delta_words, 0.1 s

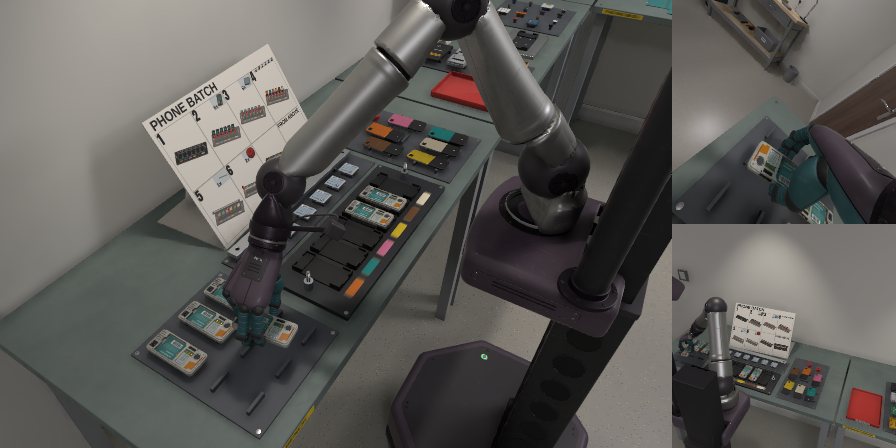R -112 672 504, 0 100 0, -38 0 -92, 40, tips 15 19 124, 23 74 125, 6 74 125, -10 42 56, -22 42 51. Camera 737, 0 67 75, 100 0 0

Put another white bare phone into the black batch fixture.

R right 16 up 10 away 31 cw 1 close 15t502519496i499489498m500490497r500499500l500500500
